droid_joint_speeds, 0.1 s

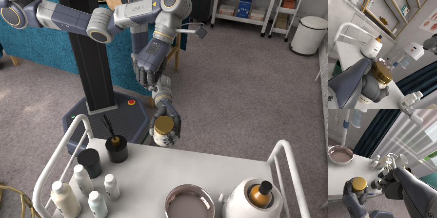R joints -56 88 29 26 -72 -114 86, 524 128 839, 0 -1 -100, 50 -87 1, 0, tips 14 63 114, 22 50 124, 3 49 124, -12 51 122, -28 53 109. L joints 17 5 -20 96 28 -22 53, 594 115 698, 62 -75 -23, -78 -63 -6, 33, tips 16 -23 122, 19 -71 123, 5 -72 124, -12 -75 121, -27 -84 109. Torso joints 330. Camera 1054 -61 1287, -67 28 -69, 37 93 1

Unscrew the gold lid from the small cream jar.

[0.01, 0.04, 0.00, -0.07, 0.00, -0.03, 0.06, 1.00, 0.000, 0.000, 0.000, 0.000, 0.000, 0.000, 0.000, 0.000, 0.000, 0.000, 0.000, 0.000, 0.000, 0.000, 0.000, -0.05, 0.29, 0.17, -0.55, 2.04, -0.02, -1.93, 0.81, 0.000, 0.000, 0.000, 0.000, 0.000, 0.000, 0.000, 0.000, 0.000, 0.000, 0.000, 0.000, 0.000, 0.000, 0.000, -0.002]
